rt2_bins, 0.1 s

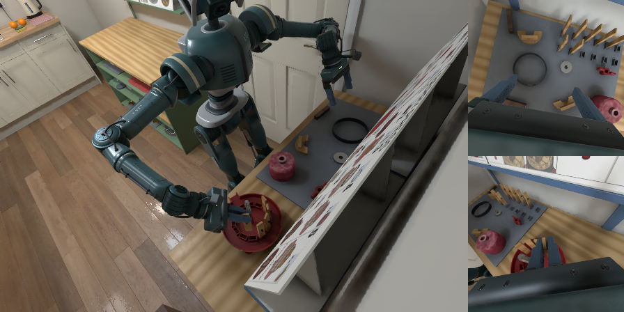R 501 -419 1058, 57 54 -62, 69 -73 0, 9. L 462 200 1064, 42 -1 -91, -3 -100 0, 110. Base. Camera 758 -596 1701, -52 38 -76, 73 67 -16

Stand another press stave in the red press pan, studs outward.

0 128 130 116 128 128 128 255 128 128 128 128 128 128 0 128 128 128
